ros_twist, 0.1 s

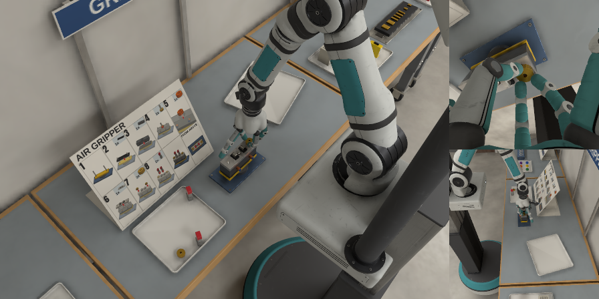R 432 -18 117, 0 -1 -100, -99 -16 0, 18, tips 0 -17 147, 112 -37 129, 11 14 147, -14 10 147, -112 -36 129. Base. Camera -55 656 1217, 38 -44 -81, -74 -67 1

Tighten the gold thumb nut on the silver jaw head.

twist: {linear: {x: 0.004, y: -0.002, z: 0.015}, angular: {x: 0.00, y: 0.00, z: 0.00}}
gripper: {position: 0.015}
thumb: {thumb_x: 0.000, thumb_y: -0.015, thumb_z: 0.000}
index: {index_x: 0.000, index_y: 0.000, index_z: 0.000}
middle: {middle_x: 0.006, middle_y: 0.027, middle_z: -0.006}
ring: {ring_x: -0.016, ring_y: 0.026, ring_z: -0.002}
little: {little_x: 0.000, little_y: 0.000, little_z: 0.000}
cmd_vel: {linear: {x: 0.000, y: 0.000}, angular: {z: 0.00}}
